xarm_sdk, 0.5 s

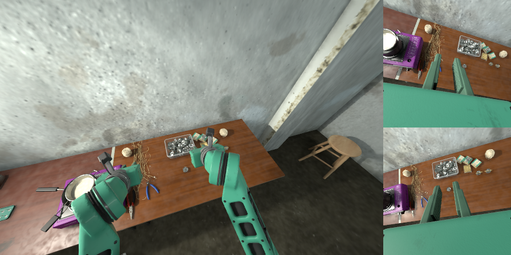R 549 -140 395, 72 0 -70, 0 -100 0, 26. L 550 141 395, 72 1 -70, 1 -100 0, 26. Base. Head -17 49. Camera 275 -23 867, 63 -19 -75, -29 -96 0
right.set_servo_cartesian([548.9, -139.7, 395.0, 179.9, -45.7, -0.2])
right.set_gripper_position(213)
left.set_servo_cartesian([550.1, 140.9, 395.0, -179.9, -45.7, 0.3])
left.set_gripper_position(215)
base.move(0.0, 0.0, 0.0)
head.move(-17.1, 48.8)

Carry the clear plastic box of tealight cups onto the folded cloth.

right.set_servo_cartesian([548.9, -139.9, 395.1, 179.9, -45.7, -0.2])
left.set_servo_cartesian([550.1, 140.8, 395.1, -180.0, -45.7, 0.3])
base.move(7.3, -64.7, -0.4)
